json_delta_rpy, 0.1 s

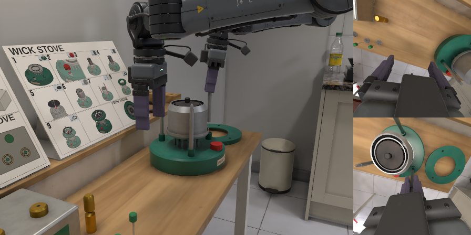R 249 -50 224, 12 7 -99, 50 -86 0, 11. L 242 290 212, 0 0 -100, 24 -97 0, 94. Base. Camera -135 834 400, 48 -83 -27, -87 -50 0

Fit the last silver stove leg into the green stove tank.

{"right": {"position": {"x": 0.1, "y": -0.6, "z": -6.5}, "grip": 0.00}}
